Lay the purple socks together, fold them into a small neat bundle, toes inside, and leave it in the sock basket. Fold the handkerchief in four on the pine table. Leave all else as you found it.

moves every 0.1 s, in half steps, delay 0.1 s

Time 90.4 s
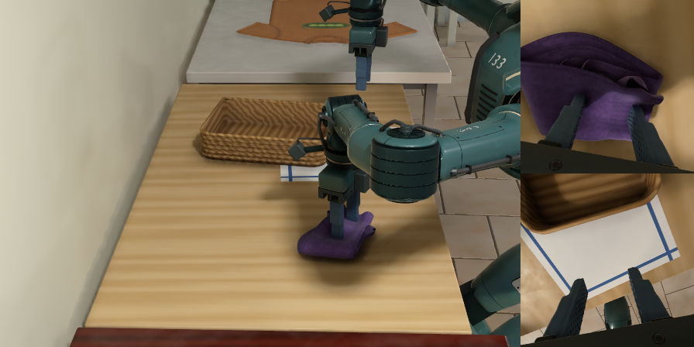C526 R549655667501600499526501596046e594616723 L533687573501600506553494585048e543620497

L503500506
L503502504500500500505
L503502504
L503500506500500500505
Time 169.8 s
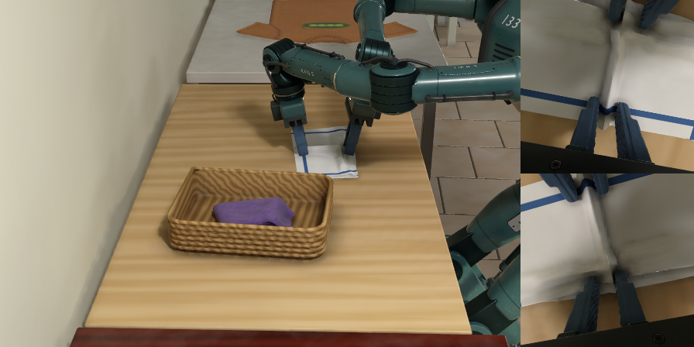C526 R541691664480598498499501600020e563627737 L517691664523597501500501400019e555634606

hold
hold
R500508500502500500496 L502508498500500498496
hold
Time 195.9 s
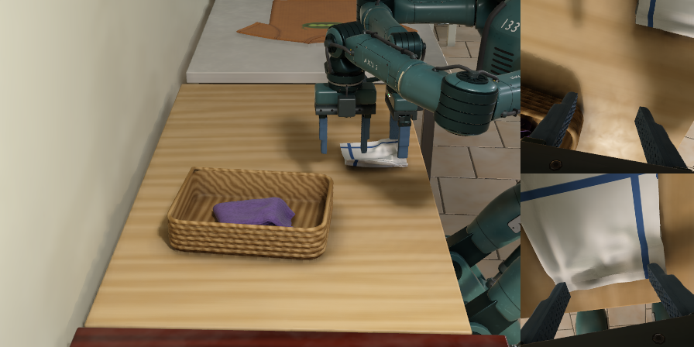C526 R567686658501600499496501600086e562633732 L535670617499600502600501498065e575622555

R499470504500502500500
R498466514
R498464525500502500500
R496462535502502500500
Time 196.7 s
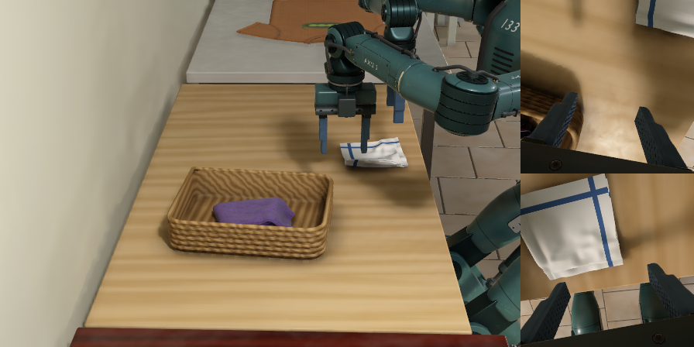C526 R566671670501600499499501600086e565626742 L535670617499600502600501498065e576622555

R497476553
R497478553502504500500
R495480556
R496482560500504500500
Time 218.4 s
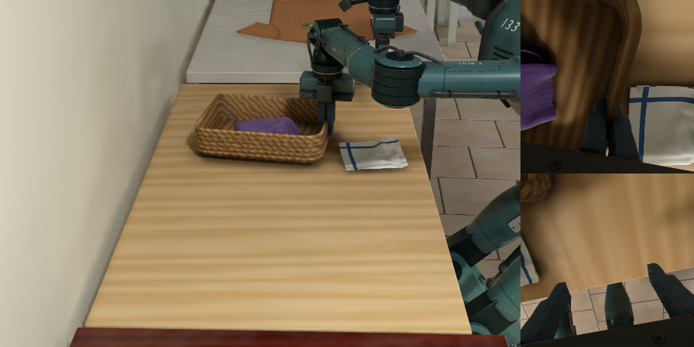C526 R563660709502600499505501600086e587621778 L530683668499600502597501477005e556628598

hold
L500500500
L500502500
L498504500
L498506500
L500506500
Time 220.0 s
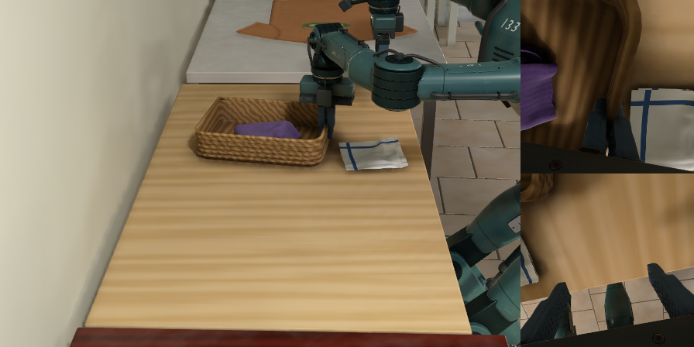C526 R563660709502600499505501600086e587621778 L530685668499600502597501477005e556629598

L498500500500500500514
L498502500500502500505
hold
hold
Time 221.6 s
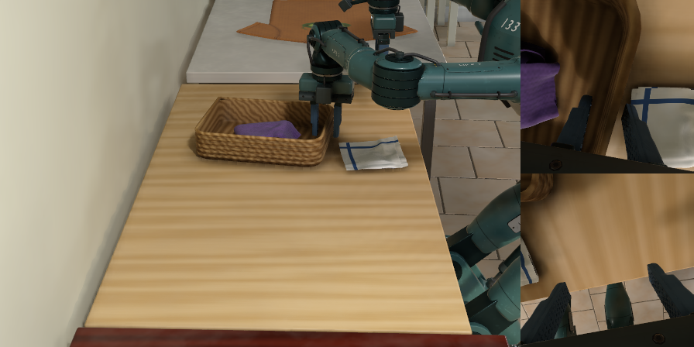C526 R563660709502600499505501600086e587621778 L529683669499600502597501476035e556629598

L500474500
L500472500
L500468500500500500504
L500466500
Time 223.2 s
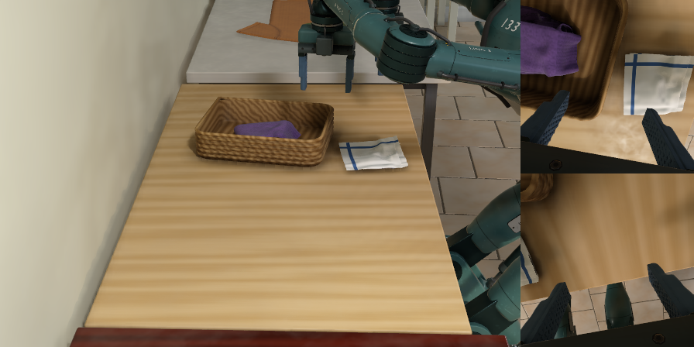C526 R563660709502600499505501600086e587621778 L528654661499600503598501479086e558615594

L496464464498498500513
L496466464e510480476
L495472470500500500506e511476480
L496480476
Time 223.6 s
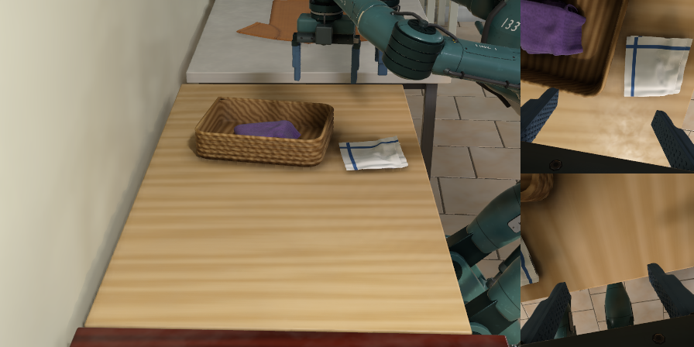C526 R563660709502600499505501600086e587621778 L528647653499600502598501480108e560611589

L497486484500498500500
L498492490
L499494494
hold
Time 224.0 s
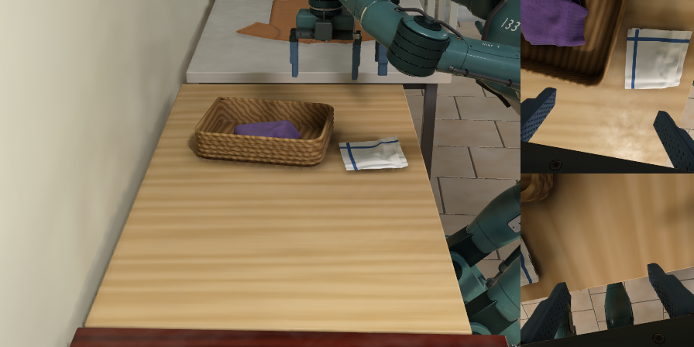C526 R563660709502600499505501600086e587621778 L527644650499600502598501481108e561609586

hold
hold
hold
hold
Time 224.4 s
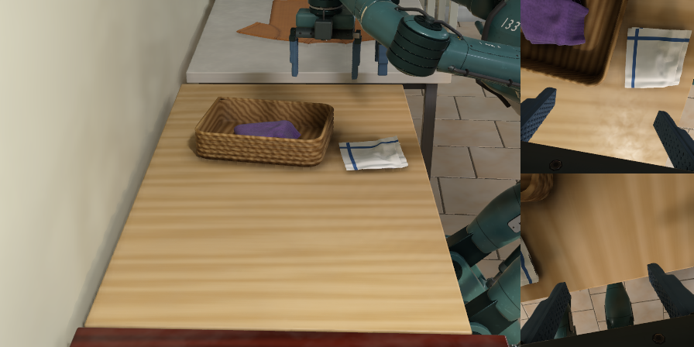C526 R563660709502600499505501600086e587621778 L527644650499600502598501481108e561609586

hold
hold
hold
hold
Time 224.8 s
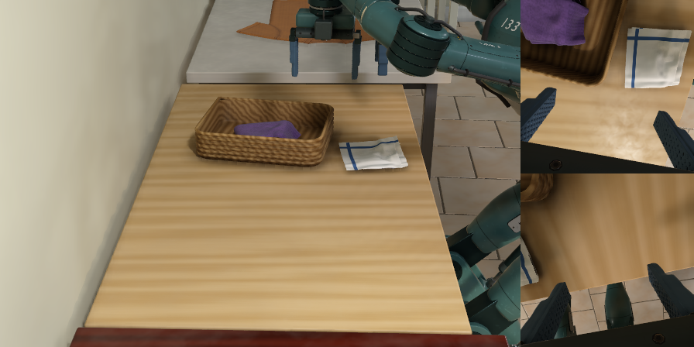C526 R563660709502600499505501600086e587621778 L527644650499600502598501481108e561609586

done
